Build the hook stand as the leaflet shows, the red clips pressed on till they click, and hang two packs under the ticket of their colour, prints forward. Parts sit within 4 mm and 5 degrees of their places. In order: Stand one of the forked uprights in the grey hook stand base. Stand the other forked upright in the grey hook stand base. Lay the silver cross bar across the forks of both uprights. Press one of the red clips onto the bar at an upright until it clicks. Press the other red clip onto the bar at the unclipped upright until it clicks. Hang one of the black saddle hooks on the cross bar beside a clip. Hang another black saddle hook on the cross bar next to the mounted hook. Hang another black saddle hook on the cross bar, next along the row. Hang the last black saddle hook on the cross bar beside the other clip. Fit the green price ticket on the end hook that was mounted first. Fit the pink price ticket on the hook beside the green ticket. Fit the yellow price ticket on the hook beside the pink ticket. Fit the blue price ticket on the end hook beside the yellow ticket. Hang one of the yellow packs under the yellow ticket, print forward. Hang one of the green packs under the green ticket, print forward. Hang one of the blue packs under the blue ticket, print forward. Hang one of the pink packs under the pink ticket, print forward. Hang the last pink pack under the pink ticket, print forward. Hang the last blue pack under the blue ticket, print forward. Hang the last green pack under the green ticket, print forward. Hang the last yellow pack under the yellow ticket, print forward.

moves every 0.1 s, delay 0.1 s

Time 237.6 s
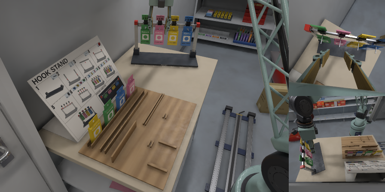C540 R524615523498596527600500507073e572490401

R482504446498477500500
R481507446498476500500
R482508447498476500500
R482510447497476500500
R482511447497476501500
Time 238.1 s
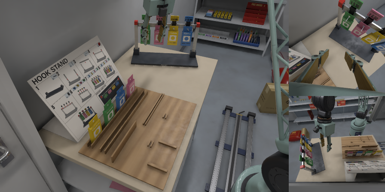C540 R515618498489596525590498544073e574480384

R482511447497476501500
R482511447498476500500
R482511447498476500500
R482512447497477501500
R483513448497478501500
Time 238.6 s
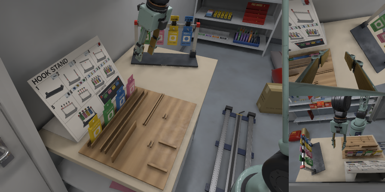C540 R506624469481596518562498578073e575475371

R483512451497481501500
R486510458497488500500
R489510469497494500500
R493509481
R497509491498499501500
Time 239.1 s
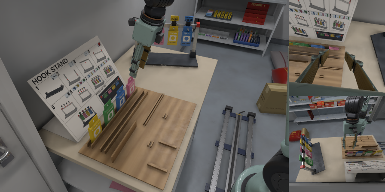C540 R498630447477597512542498591073e574474365

R498507497
R499505500
hold
R500501500
hold
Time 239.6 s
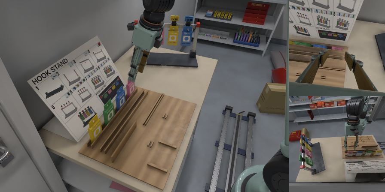C540 R498632446476597511542500591074e573474366

hold
hold
R499504500
R498509501
R496515502
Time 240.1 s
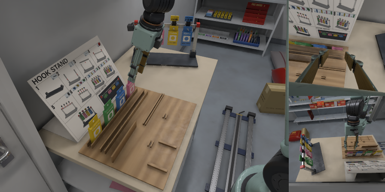C540 R497635447476597511542500591073e572475368

R496519502
R495522502
R495522502
R496516501
R498511501
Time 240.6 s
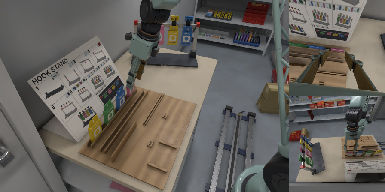C540 R495645447477597510542500591074e566479374

R499505500
hold
R500499500
R500500501500500500477
R500500500
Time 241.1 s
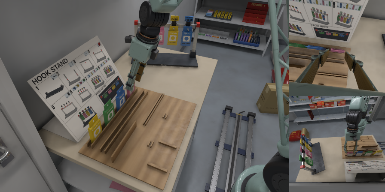C540 R495646448476597511542500591073e565479375

hold
hold
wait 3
R500500500500500500490
hold
hold
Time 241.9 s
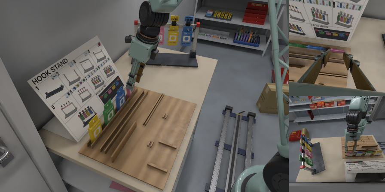C540 R495646447476597511542500591058e566479375

hold
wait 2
R500494500
R500487500
R500479500
R500477502
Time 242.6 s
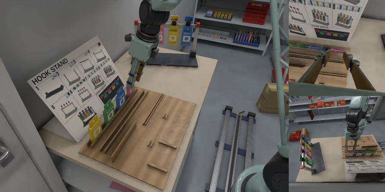C540 R494642447476597511542500591057e568477372

R503481508
R507487517500502500500
R512490529500507500500
R516490537500513500500
R518489544500520500500
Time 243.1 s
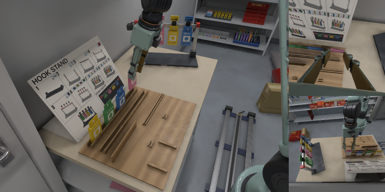C540 R499633459477597512550501586057e572477374

R519490546501524499500
R520490547502526499500
R521490547502527499500
R520490548502527499500
R520491549502527499500
